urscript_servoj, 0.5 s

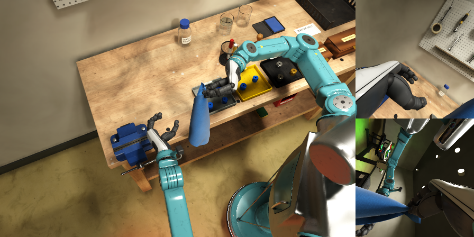R joints 83 64 -59 114 -15 29 51, 501 -112 1223, 70 69 -17, -56 69 47, 0, tips 12 39 125, 21 47 124, 5 48 125. L joints 89 34 -77 92 -105 20 -92, 612 -25 1119, -4 -96 -26, -100 4 1, 50, tips 15 -14 124, 21 -79 125, 4 -80 126. Torso joints 267. Camera 406 324 1919, 19 -41 -89, -93 -37 -3
servoj([1.4455, 1.1113, -1.0265, 1.9864, -0.2696, 0.5124, 0.8899]) # right
rq_move(255) # right
set_thumb([0.012, 0.039, 0.125]) # right
set_index([0.021, 0.047, 0.124]) # right
set_middle([0.005, 0.048, 0.125]) # right
servoj([1.5531, 0.5932, -1.3420, 1.6096, -1.8320, 0.3544, -1.6059]) # left
rq_move(122) # left
set_thumb([0.015, -0.014, 0.124]) # left
set_index([0.021, -0.079, 0.125]) # left
set_middle([0.004, -0.080, 0.126]) # left
set_torso([0.267])

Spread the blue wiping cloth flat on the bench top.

servoj([1.5564, 1.0184, -0.9251, 1.7030, -0.2547, 0.7865, 0.8364]) # right
set_thumb([0.021, 0.077, 0.104]) # right
set_index([0.018, 0.023, 0.111]) # right
set_middle([0.005, 0.036, 0.118]) # right
servoj([1.3762, 0.5865, -1.2917, 1.6223, -1.8963, 0.1611, -1.5580]) # left
rq_move(120) # left
